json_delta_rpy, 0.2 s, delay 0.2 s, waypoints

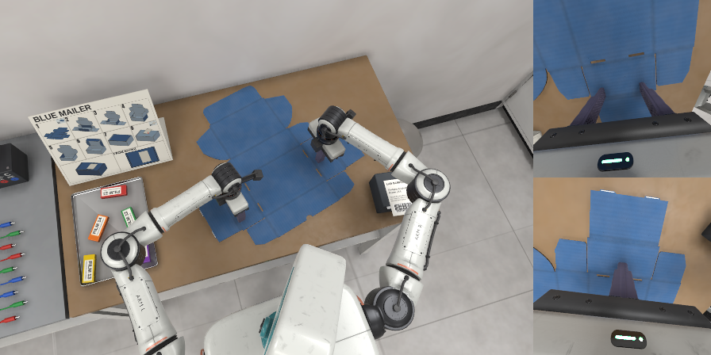R 540 -304 15, 1 -1 -100, -98 -21 -1, 0. L 467 16 15, 1 -1 -100, -98 -22 0, 80. Base. Camera 97 40 1181, 35 -12 -93, -31 -95 1

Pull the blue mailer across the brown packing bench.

{"right": {"position": {"x": -34.9, "y": 53.7, "z": -10.0}, "rotation": {"roll": 0.8, "pitch": 0.9, "yaw": -2.9}}, "left": {"position": {"x": 9.3, "y": 60.1, "z": -10.0}, "rotation": {"roll": 0.6, "pitch": 0.5, "yaw": -3.3}}, "base": {"forward": -0.6, "left": 0.0, "turn_left": 0.0}}
